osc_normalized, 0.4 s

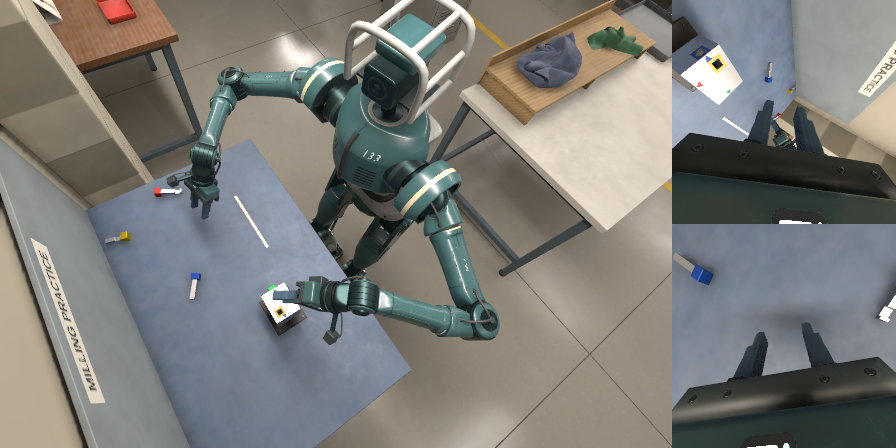R 519 -234 83, 39 13 -91, 14 -99 -8, 46. L 483 197 267, 58 -60 -55, 45 -33 83, 28. Base. Camera 568 388 1092, -33 -30 -90, -79 61 9

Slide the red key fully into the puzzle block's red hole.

[0.049, -0.564, 0.008, -0.101, -0.067, -0.656, 0.16, 0.000, 0.000, 0.000, 0.000, 0.000, 0.000, 0.49, 0.000, 0.000, 0.000]
